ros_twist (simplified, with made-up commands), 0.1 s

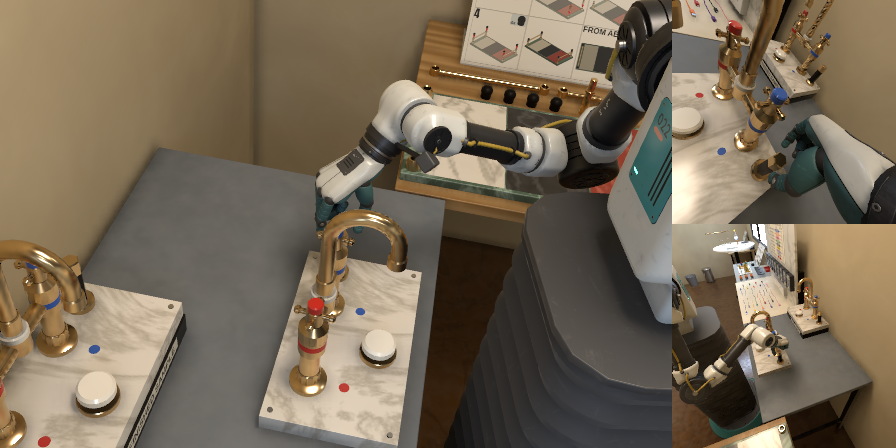R 367 -252 134, -3 8 -100, 92 39 1, 27, tips 15 18 125, 15 76 126, 6 43 74, -10 40 66, -21 39 59. Base. Camera 454 585 938, -7 -73 -69, -100 1 8

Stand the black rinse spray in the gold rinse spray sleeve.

twist: {linear: {x: 0.019, y: -0.105, z: 0.088}, angular: {x: 0.00, y: 0.04, z: 0.17}}
gripper: {position: 0.027}
thumb: {thumb_x: 0.000, thumb_y: 0.000, thumb_z: 0.000}
index: {index_x: 0.000, index_y: 0.000, index_z: 0.000}
middle: {middle_x: 0.000, middle_y: 0.000, middle_z: 0.000}
ring: {ring_x: 0.000, ring_y: 0.000, ring_z: 0.000}
little: {little_x: 0.000, little_y: 0.000, little_z: 0.000}
cmd_vel: {linear: {x: 0.000, y: 0.000}, angular: {z: 0.00}}
